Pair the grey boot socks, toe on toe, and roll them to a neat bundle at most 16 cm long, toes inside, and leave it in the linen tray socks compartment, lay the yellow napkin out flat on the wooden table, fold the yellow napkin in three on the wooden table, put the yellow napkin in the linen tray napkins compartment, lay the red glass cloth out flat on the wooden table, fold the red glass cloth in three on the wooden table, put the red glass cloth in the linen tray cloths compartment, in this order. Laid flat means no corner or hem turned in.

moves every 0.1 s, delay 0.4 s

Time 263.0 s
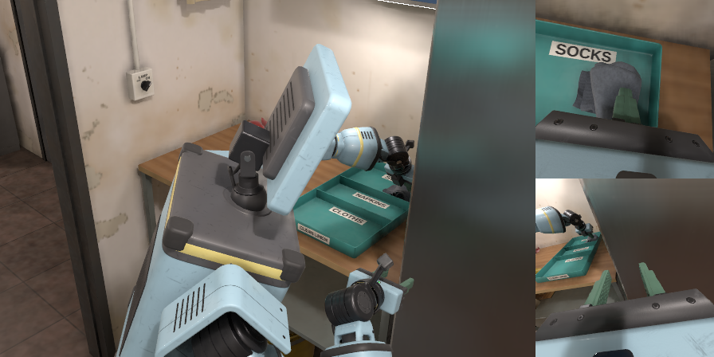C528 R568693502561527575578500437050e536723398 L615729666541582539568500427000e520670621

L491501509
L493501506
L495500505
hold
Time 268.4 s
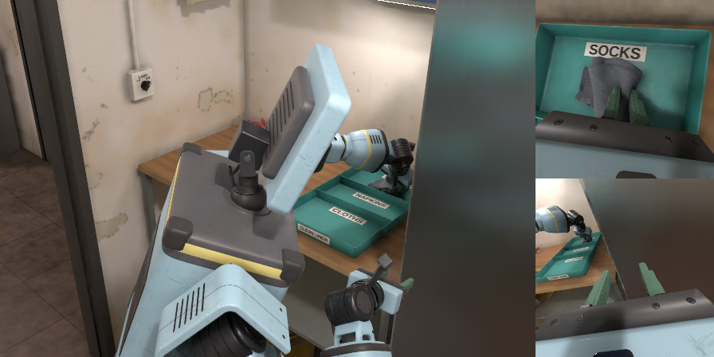C528 R568693502561527575578500437050e536723398 L605732673516584551569527433017e527671616

L499502501499500499497
hold
L499503501499500500497
hold
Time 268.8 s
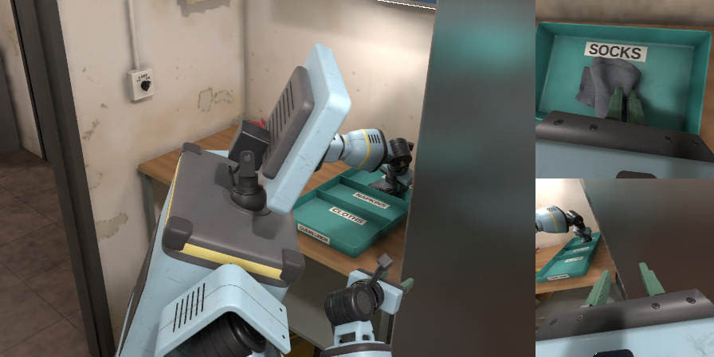C528 R568693502561527575578500437050e536723398 L605732673517585550569526433010e526671617

L500502500
L500499500499500498500
L500496501497500496500
L499493502494500494500
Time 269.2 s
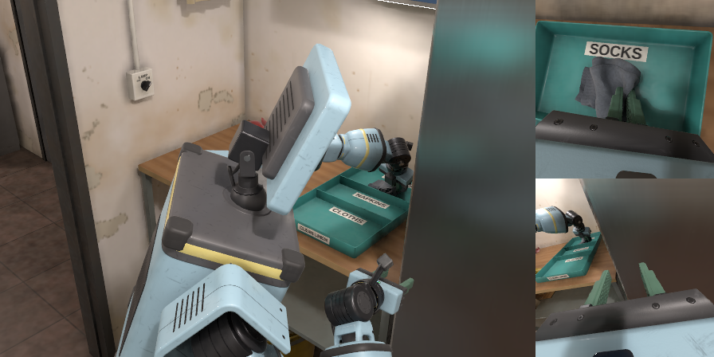C528 R568693502561527575578500437050e536723398 L605733673518585550569525432009e525671617

L499491501492500493500
L498489502491500491500
L498489502490500490500
L497490502490500490500
